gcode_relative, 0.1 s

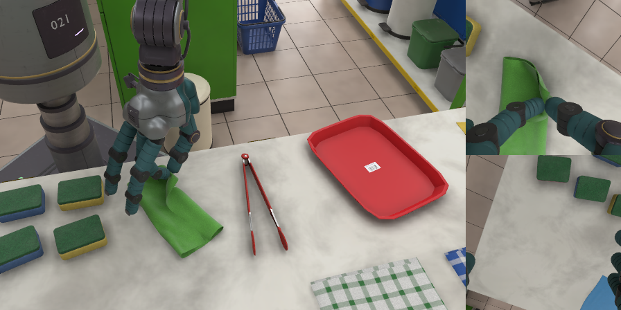R 522 -663 276, 0 0 -100, 34 94 0, 202, tips 0 -119 232, 37 116 235, 0 116 235, -37 116 235. L 629 -176 64, -2 -8 -100, 22 97 -8, 0, tips 0 17 232, 37 -124 232, 0 -10 235, -37 -124 232. Camera 1102 -658 797, -37 58 -72, 85 53 0

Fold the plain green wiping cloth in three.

T2 G91 G1 X-2.5 Y-1.7 Z-1.4 A-0.3 B0.1 C-4.0 S0.0
